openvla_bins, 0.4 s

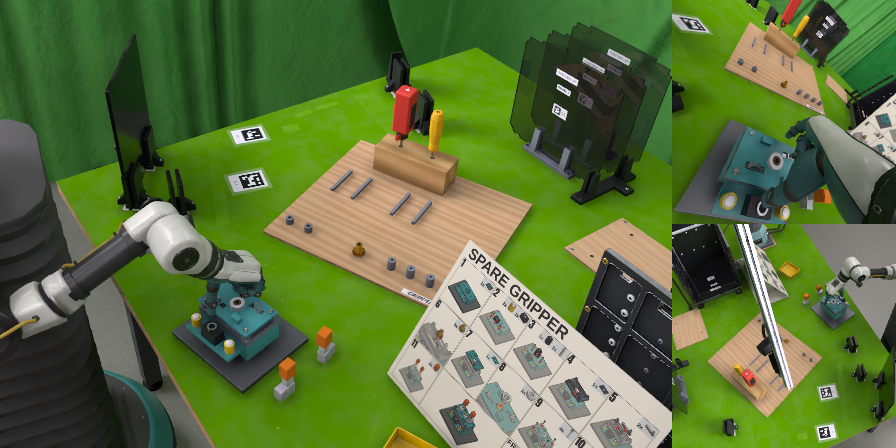R -178 132 1320, -3 75 66, 79 -38 47, 62, tips 15 -6 124, 15 99 125, 6 43 74, -10 40 66, -21 39 59. Base. Camera 1088, 3 -75 -66

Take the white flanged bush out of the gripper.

128 128 128 128 128 128 82 129 138 115 129 118 116 128 128 128 128 128 128 128 128 128 128 128 128
